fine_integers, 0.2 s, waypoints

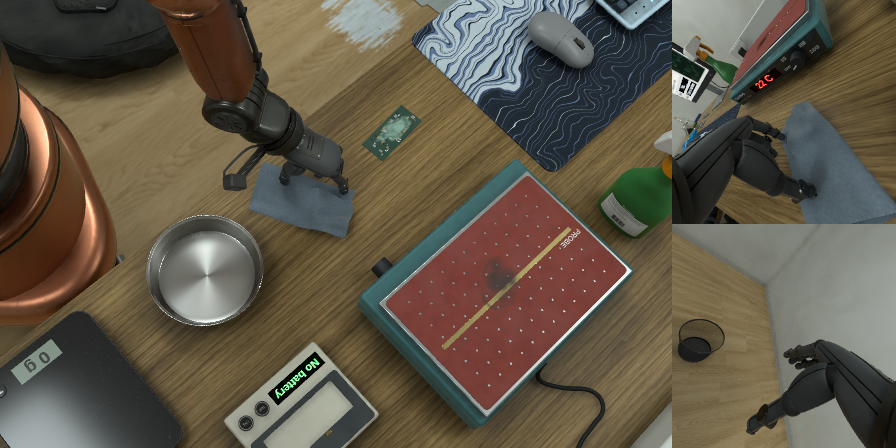R 536 15 993, 0 0 -100, 100 0 0, 81, tips 13 -10 103, 18 89 104, 3 90 105, -11 90 102. L 116 649 762, 1 -1 -100, -11 -99 1, 48, tips 13 2 104, 13 -80 105, 5 -37 62, -8 -34 55. Camera 558 632 1775, -35 4 -93, -4 100 6
53639,1503,99285,-22201,-22219,-3,8060,1251,-1033,10330,1776,8898,10428,329,8962,10529,-1056,8989,10218,11590,64864,76157,31307,-1648,110,4773,1276,200,10434,1265,-7968,10542,546,-3698,6219,-814,-3392,5533

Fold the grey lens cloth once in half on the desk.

53650,1587,99285,-22204,-22223,3,8060,1251,-1032,10330,1776,8897,10428,329,8961,10529,-1056,8988,10219,11562,64958,75820,31223,-1645,90,5936,1276,1000,10334,1265,-8868,10342,547,-3699,6229,-813,-3393,5510
